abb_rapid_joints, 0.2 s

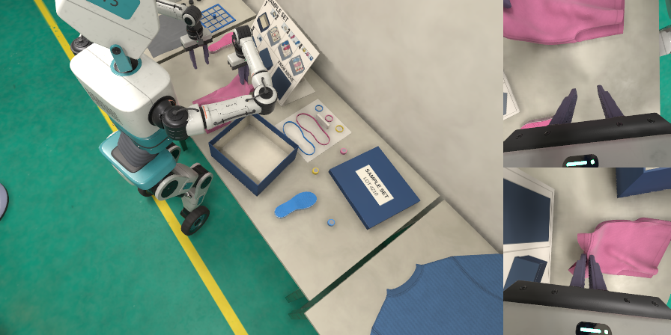R joints 86 32 -83 92 -93 95 -10, 492 -145 86, 0 0 -100, -94 35 -1, 8. L joints 90 27 -89 100 90 -90 -37, 442 83 77, 0 0 -100, -94 35 0, 51. Torso joints 307. Base. Camera -246 -801 1214, 34 27 -90, 65 -76 1
T_ROB_R: MoveAbsJ [86.4,32.4,-82.9,92.1,-93.1,95.5,-10.2], vmax, fine, tool0;
T_ROB_R: g_MoveTo 8.5;
T_ROB_L: MoveAbsJ [90.0,27.2,-89.3,100.0,90.3,-90.5,-37.5], vmax, fine, tool0;
T_ROB_L: g_MoveTo 50.5;
Set_torso [307.5];
Set_base [0.0,0.0,0.0];

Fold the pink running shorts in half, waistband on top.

T_ROB_R: MoveAbsJ [87.5,32.4,-82.1,94.9,-91.6,97.1,-7.4], vmax, fine, tool0;
T_ROB_R: g_MoveTo 5.4;
Set_base [-0.1,0.0,0.0];
